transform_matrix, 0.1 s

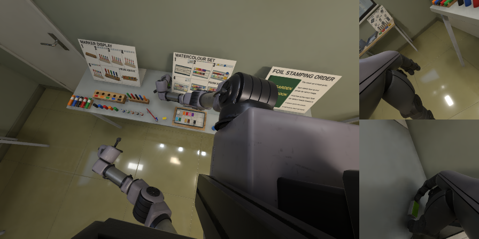R 378 -625 17, -32 -25 -91, 46 -88 7, 25, tips 15 19 124, 23 74 125, 5 43 75, -11 40 67, -27 37 59. L 623 -23 60, 0 0 -100, -100 0 0, 96, tips 15 12 123, 26 -105 124, 5 -106 125, -16 -106 122, -40 -102 103. Base. Camera 170 -51 888, 6 -31 -95, -98 -19 0
right matrix: 0.826 0.462 -0.324 0.378 0.398 -0.884 -0.245 -0.625 -0.399 0.074 -0.914 0.017; gripper: 0.025; thumb: 0.015 0.019 0.124; index: 0.023 0.074 0.125; middle: 0.005 0.043 0.075; ring: -0.011 0.040 0.067; little: -0.027 0.037 0.059
left matrix: 0.000 -1.000 0.001 0.623 -1.000 0.000 0.000 -0.023 0.000 -0.001 -1.000 0.060; gripper: 0.096; thumb: 0.015 0.012 0.123; index: 0.026 -0.105 0.124; middle: 0.005 -0.106 0.125; ring: -0.016 -0.106 0.122; little: -0.040 -0.102 0.103
base: 0.000 0.000 0.000

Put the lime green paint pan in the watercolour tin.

right matrix: 0.826 0.462 -0.323 0.378 0.399 -0.884 -0.245 -0.625 -0.398 0.074 -0.914 0.015; ring: -0.011 0.040 0.066; little: -0.027 0.037 0.060
left matrix: 0.000 -1.000 0.000 0.622 -1.000 0.000 0.000 -0.023 0.000 0.000 -1.000 0.060
